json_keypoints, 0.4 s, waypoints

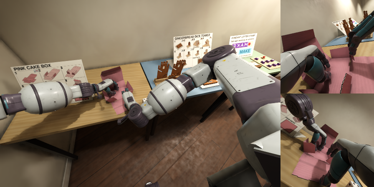R 595 -70 49, 52 1 -86, 86 0 52, 90, tips 20 0 153, 30 111 154, 6 111 155. L 742 -6 27, 13 -38 -92, -68 64 -36, 14, tips 21 -41 152, 30 -76 154, 6 -76 155. Base. Camera 146 -25 642, 62 -20 -76, -31 -95 0
{"right": {"points": [533.3, -70.9, 152.3, 548.0, -70.3, 21.1, 642.3, -69.8, 77.9], "thumb": [19.7, 0.5, 152.6], "index": [29.6, 110.7, 154.4], "middle": [5.7, 111.3, 154.7]}, "left": {"points": [726.0, 39.2, 137.0, 730.3, 4.6, 20.9, 753.3, -16.9, 33.1], "thumb": [20.9, -41.4, 152.4], "index": [29.7, -75.6, 154.5], "middle": [5.9, -75.7, 154.9]}, "base": [0.0, 0.0, 0.000]}

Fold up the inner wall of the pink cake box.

{"right": {"points": [540.6, -70.4, 162.2, 561.5, -70.4, 34.4, 644.7, -69.7, 85.2], "thumb": [23.0, 9.3, 153.8], "middle": [5.7, 110.9, 154.2]}, "left": {"points": [726.5, 40.7, 126.1, 723.7, 12.3, 6.6, 759.9, -21.3, 25.4], "thumb": [20.1, -22.4, 156.4], "index": [29.6, -74.6, 154.6], "middle": [5.9, -75.6, 154.9]}, "base": [0.1, 0.0, 0.000]}
